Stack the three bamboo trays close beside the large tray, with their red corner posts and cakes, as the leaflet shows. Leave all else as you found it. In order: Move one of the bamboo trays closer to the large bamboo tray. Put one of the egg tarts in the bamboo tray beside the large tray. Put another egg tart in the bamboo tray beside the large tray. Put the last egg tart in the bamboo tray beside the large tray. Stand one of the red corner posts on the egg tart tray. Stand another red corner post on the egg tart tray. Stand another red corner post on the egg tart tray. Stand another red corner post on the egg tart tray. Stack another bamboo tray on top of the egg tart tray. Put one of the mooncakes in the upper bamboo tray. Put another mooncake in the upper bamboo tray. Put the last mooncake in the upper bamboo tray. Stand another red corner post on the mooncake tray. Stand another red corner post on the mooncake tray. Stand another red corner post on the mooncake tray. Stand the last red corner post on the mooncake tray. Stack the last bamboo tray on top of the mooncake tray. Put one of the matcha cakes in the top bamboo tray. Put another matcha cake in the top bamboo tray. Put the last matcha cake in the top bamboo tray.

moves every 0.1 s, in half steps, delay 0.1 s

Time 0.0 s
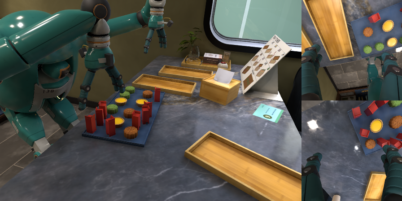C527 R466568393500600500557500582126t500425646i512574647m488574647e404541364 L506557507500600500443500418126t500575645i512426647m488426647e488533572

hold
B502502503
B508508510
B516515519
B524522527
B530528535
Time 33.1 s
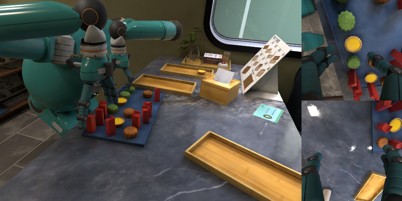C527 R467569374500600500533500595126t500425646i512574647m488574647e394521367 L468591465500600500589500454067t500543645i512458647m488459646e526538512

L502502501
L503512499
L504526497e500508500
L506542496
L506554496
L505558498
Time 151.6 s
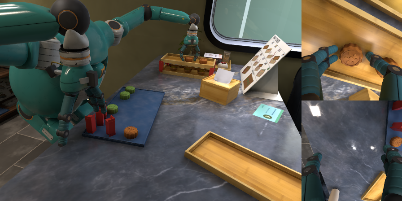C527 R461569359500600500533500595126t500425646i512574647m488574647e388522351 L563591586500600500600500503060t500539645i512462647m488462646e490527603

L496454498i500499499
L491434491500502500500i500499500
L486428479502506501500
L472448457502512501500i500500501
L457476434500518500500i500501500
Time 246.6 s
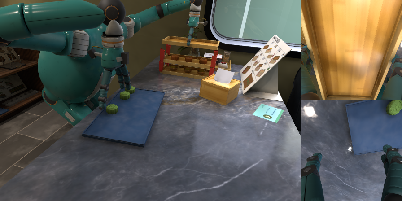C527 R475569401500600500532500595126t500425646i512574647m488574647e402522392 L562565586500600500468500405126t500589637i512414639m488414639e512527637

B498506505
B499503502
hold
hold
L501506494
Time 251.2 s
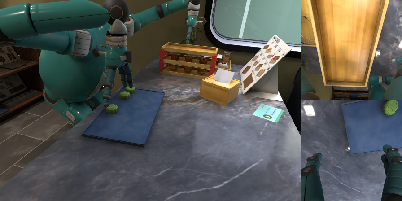C527 R476569403500600500531500595126t500425646i512574647m488574647e403522394 L558561580500600500469500405126t500596631i512405633m488405633e516527636

L447500422t500497502i500503502m500502501e528498471
L446504424499496502500t500495504i500505503m500504502
L448504425m500503501
L446506424500496500500t500493506i500507505m500507505
L446508424t500495504m500505504e533494452
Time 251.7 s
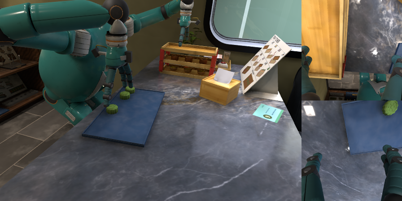C527 R476569403500600500531500595126t500425646i512574647m488574647e403522394 L544562559500600501472501404126t500590636i512411637m488410636e524527627

L445508423499498502500t500494504i500509506m500508506
L445508423499496502500t500494504i500506504
L445508423t500494504i500505504m500506504
L446514424497496501500t500495503i500505503m500506504
L449518423t500492504i500506503m500506503
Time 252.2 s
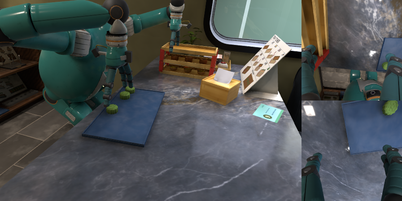C527 R476569403500600500531500595126t500425646i512574647m488574647e403522394 L529565538500600500476500403126t500581642i512419643m488419643e534527609

L454518421500498500500t500496502i500507503m500507503
L457516420500496500500t500493502i500510502m500507502
L455514420t500492501i500504502m500504502e516494414
L454516421500496500500t500492501i500505501m500506501
L452518422t500494500i500506500m500506500
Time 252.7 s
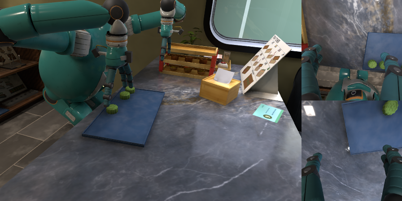C527 R476569403500600500531500595126t500425646i512574647m488574647e403522394 L516569516500600501479501402125t500570646i512428647m488428646e540526585

L450520421497498501500t500494500i500510500m500509500
L450520421497496501500t500498500i500504500m500505500
L450518421t500495500i500505500m500505500
L450518421500496500500t500494500i500505500m500505500
L449518423t500491500i500505500m500509500e476494414
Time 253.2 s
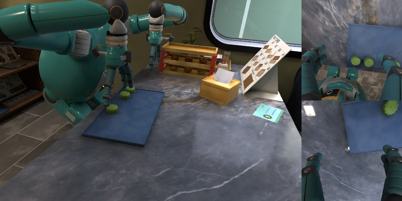C527 R476569403500600500531500595126t500425646i512574647m488574647e403522394 L503574495500600501482501402107t500562646i512439647m488438647e538527559

L445518426498496499500t500493500i500505500m500505500
L442516428t500493500i500505500m500505500
L439516429497498501500t500494500i500505500m500505500
L439516429497496501500t500494500i500508500m500505500
L439516429t500494500i500505500m500505500
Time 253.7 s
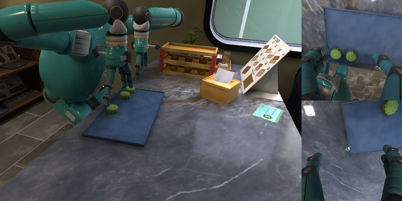C527 R476569403500600500531500595126t500425646i512574647m488574647e403522394 L487579475500600500485500401088t500552646i512446647m488446646e528527537

L438516431500498500500t500494500i500508500m500505500
L438516431500496500500t500494500i500505500m500505500
L438514431t500494500i500508500m500509500
L437514433498496499500t500494500i500505500m500505500
L438516436t500494500i500505500m500505500
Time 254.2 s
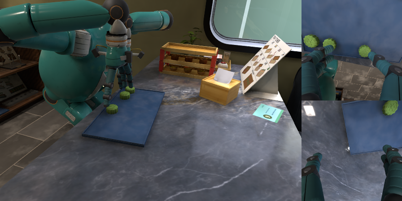C527 R476569403500600500531500595126t500425646i512574647m488574647e403522394 L470583456500600501488501401070t500543646i512456647m488455646e511528518

L448528447497498501500i500505500m500505500
L463542462497498501500i500505500m500505500
L483544480i500501500m500501500
L496536494t500493499i500505500m500505500
L500522500t500500499i500501500m500502500
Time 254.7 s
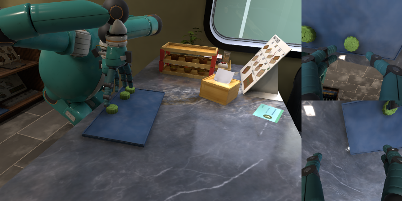C527 R476569403500600500531500595126t500425646i512574647m488574647e403522394 L462593447500600500489500401060t500538646i512461647m488460646e502533510

L500508500500500500500t500501500i500501500m500502500
L500500500
hold
hold
hold
L500512500
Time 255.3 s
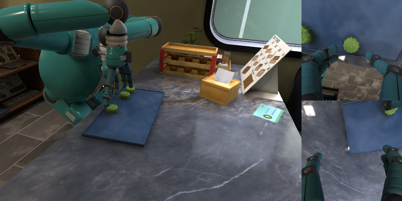C527 R476569403500600500531500595126t500425646i512574647m488574647e403522394 L462594447500600500489500401060t500539646i512462647m488462646e502534510

L499524502
L499536502
L502544501
L500548500
L500546500
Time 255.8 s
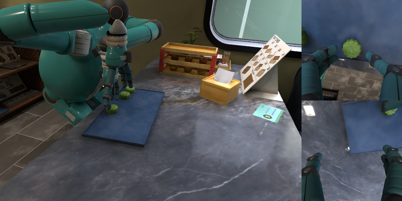C527 R476569403500600500531500595126t500425646i512574647m488574647e403522394 L462604447500600500489500401060t500539646i512462647m488462646e502539510

L499536502
L499524502
L497512501
hold
hold
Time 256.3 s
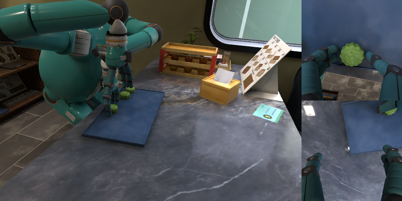C527 R476569403500600500531500595126t500425646i512574647m488574647e403522394 L462609447500600500489500401060t500539646i512462647m488462646e502542510

Lt500492500i500508500m500508500
Lt500488500i500512500m500512500
Lt500488500i500512500m500512500
Lt500499500i500501500m500501500
Lt500496498i500502499m500501499
Lt500493498i500504499m500503499
